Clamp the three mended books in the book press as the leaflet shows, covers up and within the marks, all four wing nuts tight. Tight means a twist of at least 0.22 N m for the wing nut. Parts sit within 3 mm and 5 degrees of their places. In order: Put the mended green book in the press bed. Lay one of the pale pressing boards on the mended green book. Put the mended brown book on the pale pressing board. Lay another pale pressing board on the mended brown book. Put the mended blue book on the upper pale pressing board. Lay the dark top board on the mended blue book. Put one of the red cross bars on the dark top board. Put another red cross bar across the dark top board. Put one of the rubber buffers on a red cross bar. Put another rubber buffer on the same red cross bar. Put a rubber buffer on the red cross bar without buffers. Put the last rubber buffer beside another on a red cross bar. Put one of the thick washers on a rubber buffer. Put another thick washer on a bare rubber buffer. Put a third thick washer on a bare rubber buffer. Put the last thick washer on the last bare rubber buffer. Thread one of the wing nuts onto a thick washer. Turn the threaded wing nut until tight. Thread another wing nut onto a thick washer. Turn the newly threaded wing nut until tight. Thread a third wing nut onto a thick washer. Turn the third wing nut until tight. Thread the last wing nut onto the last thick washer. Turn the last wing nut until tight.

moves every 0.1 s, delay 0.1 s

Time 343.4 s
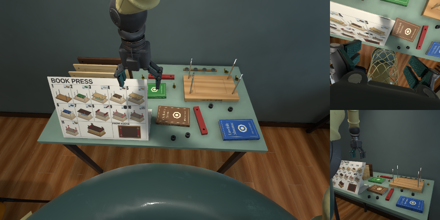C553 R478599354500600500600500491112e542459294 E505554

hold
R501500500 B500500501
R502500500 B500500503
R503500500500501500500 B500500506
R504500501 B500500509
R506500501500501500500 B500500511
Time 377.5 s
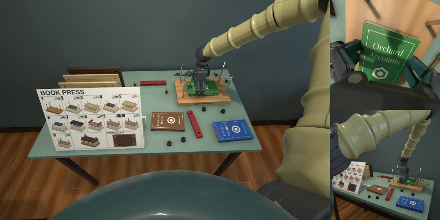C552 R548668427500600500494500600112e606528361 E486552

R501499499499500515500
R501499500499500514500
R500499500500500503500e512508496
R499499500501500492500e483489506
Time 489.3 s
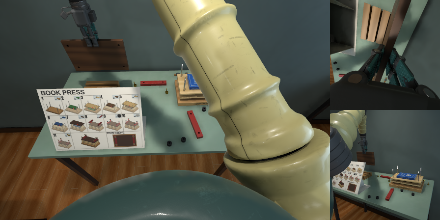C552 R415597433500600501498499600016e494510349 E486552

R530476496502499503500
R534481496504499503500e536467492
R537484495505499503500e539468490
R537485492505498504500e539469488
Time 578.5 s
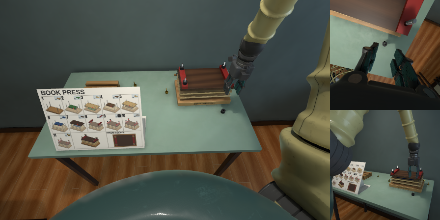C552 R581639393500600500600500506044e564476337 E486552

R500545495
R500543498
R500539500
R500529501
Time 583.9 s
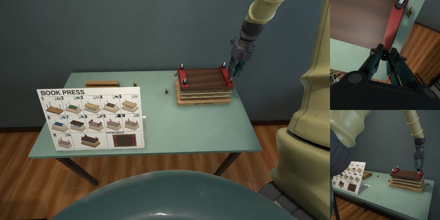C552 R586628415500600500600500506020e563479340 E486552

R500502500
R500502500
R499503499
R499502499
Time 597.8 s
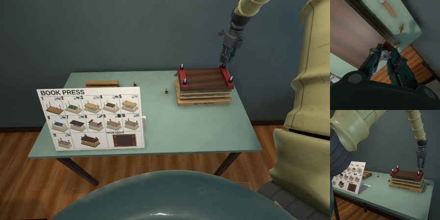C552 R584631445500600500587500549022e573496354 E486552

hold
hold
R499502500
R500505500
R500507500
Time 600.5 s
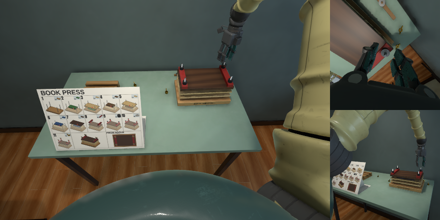C551 R582626448500600500587500549044e571495354 E486552

R482494515500489500500
R485502512500485500500
R485504511500483500500
R486504509500483500500
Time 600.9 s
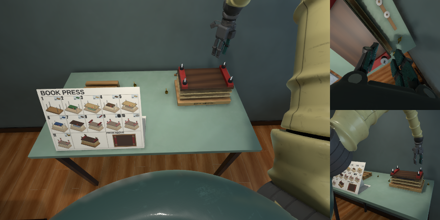C552 R574624453500600500577500564044e569496355 E486552

R486503509500483500500
R486505508500484500500
R486506509500484500500
R486506510500483500500
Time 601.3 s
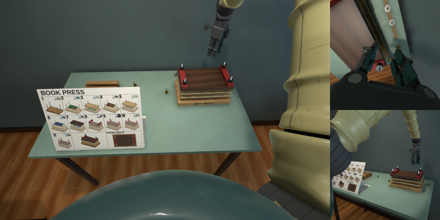C552 R568626458501600500558500582044e570500358 E486552

R486505511501483500500
R486507511501483500500
R485511510500484500500
R485521512500485500500
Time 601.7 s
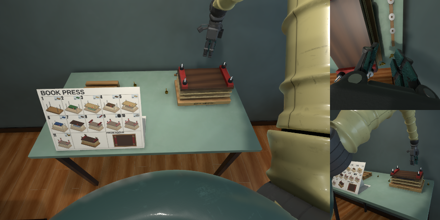C552 R562629463501600500534500594044e570506361 E486552

R485531513500485501500
R486537512500486501500
R487540511501487500500
R487542511501487500500
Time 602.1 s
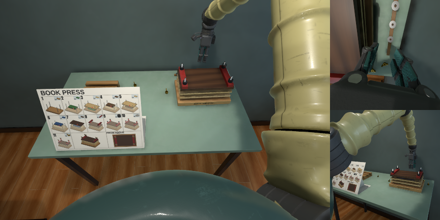C552 R556644468500600499513501599044e569517368 E486552

R487542511501488500500
R492541508501492500500
R497537504501496500500
R500528501
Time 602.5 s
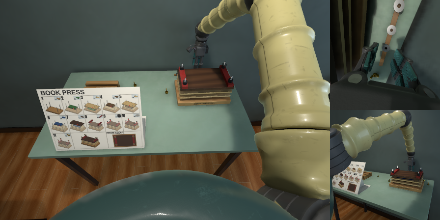C552 R552662472501600500497500600044e566533374 E486552

R500517500
R500508500
hold
hold
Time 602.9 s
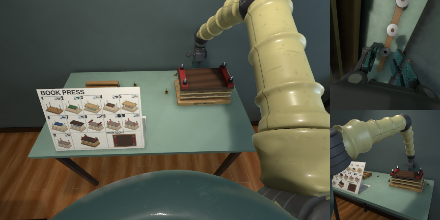C552 R552669473501600500497500600044e565539377 E486552

hold
hold
R499506500
R499513501499500501500
R499513501
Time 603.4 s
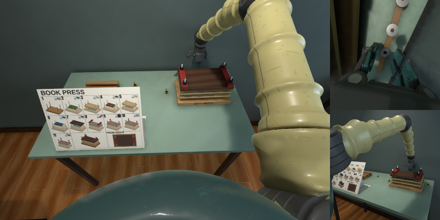C552 R552671473500600500497500600044e565540377 E486552

R499510501500500500496
R499505500
R500503498
hold
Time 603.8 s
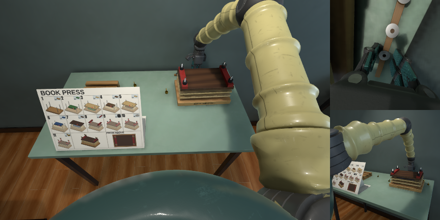C552 R551675473500600500497500600040e565544378 E486552

hold
R500500500500500500496
hold
hold
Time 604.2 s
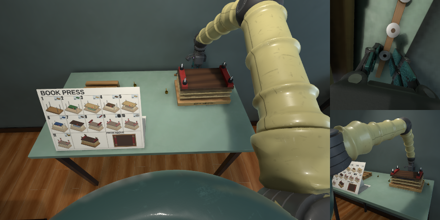C552 R552675473500600500497500600036e565545378 E486552

R499499500500500500464
hold
hold
hold
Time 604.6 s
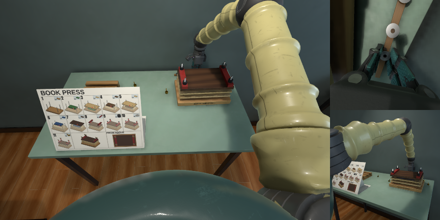C552 R551675473500600500497500600022e565545378 E486552

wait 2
R500489499
R500477499
R500466498500504500500
R500461496500508500500
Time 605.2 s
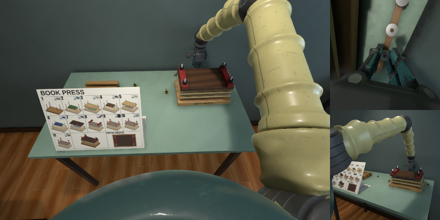C552 R552669473500600500498500600022e566541377 E486552

R500459496500512500500
R502460495500515499500
R504461494500517499500
R506463491499517500500
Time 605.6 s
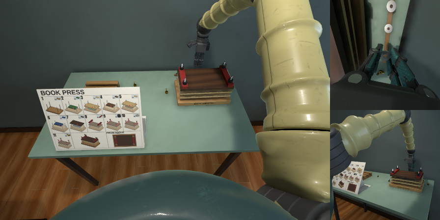C552 R552651471500600501518499598022e565527373 E486552

R508468486499516500500e497470486
R511473481499516500500
R512476478499517500500
R513477477500517500500
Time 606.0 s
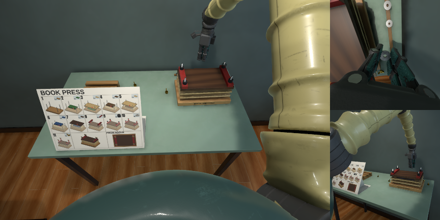C552 R557638464500600500542500591022e565513366 E486552

R515478475500516499500
R516479473499516500500
R517483471499515500500
R519487468499513500500
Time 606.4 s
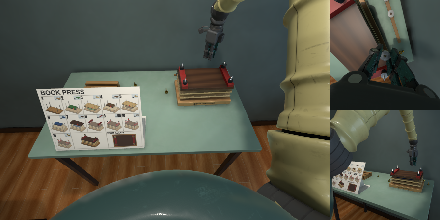C552 R564629453500600501564499577022e566500358 E486552

R520491465499511500500
R521494462500510500500
R521494461500510499500
R521494461499510499500
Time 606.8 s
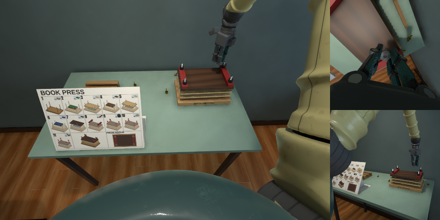C552 R573625437500600501576499565022e570488348 E486552

R521494462499509500500
R522496463499509500500
R521498466499509500500
R517501472499507500500
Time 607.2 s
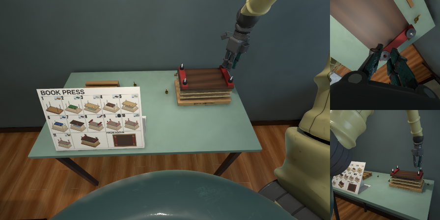C552 R583623421500600501585500553022e573479339 E486552

R510506482
R504511492500501499500
R500511498
R499507500
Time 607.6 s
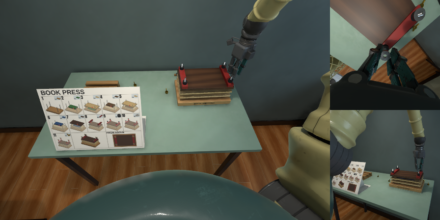C552 R587627414500600500587499549022e576477336 E486552

R499504500
R499502500
R499501500
hold
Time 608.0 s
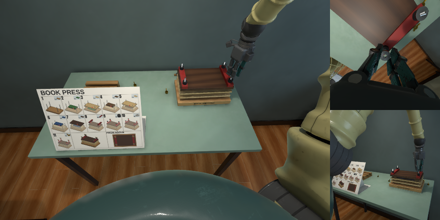C552 R586629414501600500587499549022e575478337 E486552

hold
hold
R499501500
R500503501
hold
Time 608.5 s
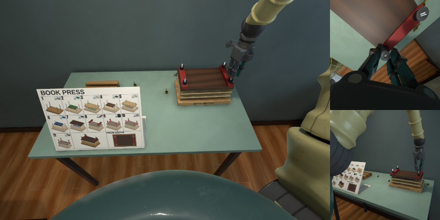C552 R586629414501600500587499549022e575479338 E486552

R500501501
hold
hold
hold
R500501499
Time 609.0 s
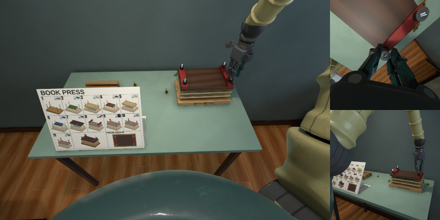C552 R586630415501600500587499549022e576479338 E486552

R500502499
R500503499
R500503500
R500503500
